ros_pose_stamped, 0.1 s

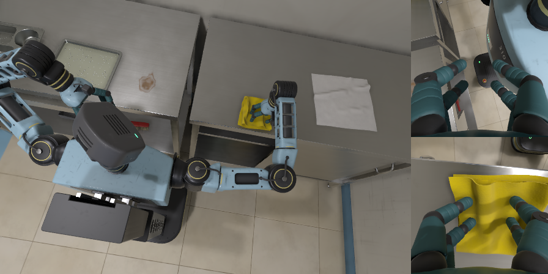R 402 -487 918, -1 1 -100, -9 100 1, 52, tips 18 -17 130, 19 51 131, -19 51 132, -19 -13 130. L 193 79 1141, -15 -56 -82, -96 26 0, 36, tips 19 26 131, 19 -26 131, -19 -26 131, -19 26 131. Camera -83 -220 1822, 36 -3 -93, 16 -98 9
right_pose: {position: {x: 0.4023, y: -0.4874, z: 0.9178}, orientation: {x: 0.045, y: -0.999, z: -0.005, w: 0.002}}
right_gripper: {position: 0.0516}
right_thumb: {thumb_x: 0.0184, thumb_y: -0.0169, thumb_z: 0.1304}
right_index: {index_x: 0.0186, index_y: 0.0510, index_z: 0.1315}
right_middle: {middle_x: -0.0186, middle_y: 0.0511, middle_z: 0.1315}
right_ring: {ring_x: -0.0186, ring_y: -0.0134, ring_z: 0.1303}
left_pose: {position: {x: 0.1933, y: 0.0790, z: 1.1413}, orientation: {x: 0.578, y: -0.758, z: 0.184, w: 0.240}}
left_gripper: {position: 0.0357}
left_thumb: {thumb_x: 0.0186, thumb_y: 0.0258, thumb_z: 0.1309}
left_index: {index_x: 0.0186, index_y: -0.0261, index_z: 0.1310}
left_middle: {middle_x: -0.0186, middle_y: -0.0259, middle_z: 0.1311}
left_ring: {ring_x: -0.0186, ring_y: 0.0261, ring_z: 0.1312}

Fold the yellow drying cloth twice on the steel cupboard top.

right_pose: {position: {x: 0.3958, y: -0.4935, z: 0.9162}, orientation: {x: 0.045, y: -0.999, z: -0.006, w: 0.003}}
right_gripper: {position: 0.0530}
right_thumb: {thumb_x: 0.0184, thumb_y: -0.0180, thumb_z: 0.1309}
right_index: {index_x: 0.0186, index_y: 0.0504, index_z: 0.1313}
right_middle: {middle_x: -0.0186, middle_y: 0.0507, middle_z: 0.1314}
right_ring: {ring_x: -0.0186, ring_y: -0.0155, ring_z: 0.1308}
left_pose: {position: {x: 0.1933, y: 0.0786, z: 1.1413}, orientation: {x: 0.578, y: -0.758, z: 0.184, w: 0.240}}
left_gripper: {position: 0.0356}
left_thumb: {thumb_x: 0.0186, thumb_y: 0.0255, thumb_z: 0.1312}
left_index: {index_x: 0.0186, index_y: -0.0265, index_z: 0.1314}
left_middle: {middle_x: -0.0186, middle_y: -0.0262, middle_z: 0.1311}
left_ring: {ring_x: -0.0186, ring_y: 0.0264, ring_z: 0.1313}
